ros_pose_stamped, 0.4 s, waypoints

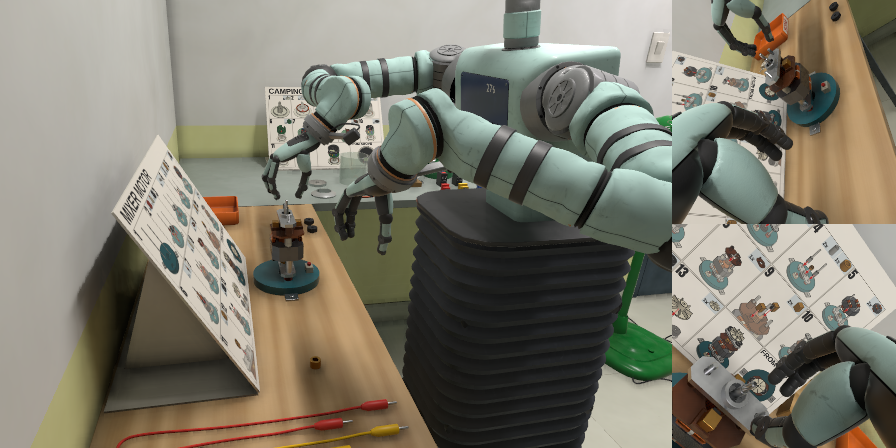R 488 17 172, 5 -2 -100, 100 -1 5, 27, tips 13 19 104, 20 59 105, 5 59 105. L 407 261 177, 0 0 -100, -50 86 0, 56, tips 13 -5 105, 20 -74 106, 5 -73 106. Base. Camera 594 889 452, -21 -91 -36, -98 21 4
right_pose: {position: {x: 0.4882, y: 0.0175, z: 0.1717}, orientation: {x: 0.710, y: 0.704, z: 0.008, w: 0.025}}
right_gripper: {position: 0.0274}
right_thumb: {thumb_x: 0.0129, thumb_y: 0.0191, thumb_z: 0.1040}
right_index: {index_x: 0.0204, index_y: 0.0591, index_z: 0.1054}
right_middle: {middle_x: 0.0053, middle_y: 0.0592, middle_z: 0.1051}
left_pose: {position: {x: 0.4073, y: 0.2611, z: 0.1768}, orientation: {x: 0.260, y: -0.966, z: 0.000, w: 0.001}}
left_gripper: {position: 0.0556}
left_thumb: {thumb_x: 0.0128, thumb_y: -0.0053, thumb_z: 0.1046}
left_index: {index_x: 0.0195, index_y: -0.0737, index_z: 0.1057}
left_middle: {middle_x: 0.0050, middle_y: -0.0733, middle_z: 0.1055}
base: {forward: 0.0000, left: 0.0000, turn_left: 0.000}

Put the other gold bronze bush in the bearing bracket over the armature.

right_pose: {position: {x: 0.4658, y: -0.0390, z: 0.1817}, orientation: {x: 0.627, y: 0.779, z: 0.006, w: 0.018}}
right_gripper: {position: 0.0289}
right_thumb: {thumb_x: 0.0128, thumb_y: 0.0191, thumb_z: 0.1040}
right_middle: {middle_x: 0.0052, middle_y: 0.0592, middle_z: 0.1051}
left_pose: {position: {x: 0.4429, y: 0.2840, z: 0.1168}, orientation: {x: 0.384, y: -0.923, z: 0.004, w: 0.000}}
left_gripper: {position: 0.0314}
left_thumb: {thumb_x: 0.0128, thumb_y: -0.0155, thumb_z: 0.1046}
left_index: {index_x: 0.0195, index_y: -0.0623, index_z: 0.1057}
left_middle: {middle_x: 0.0050, middle_y: -0.0606, middle_z: 0.1055}
base: {forward: -0.0001, left: -0.0008, turn_left: 0.000}
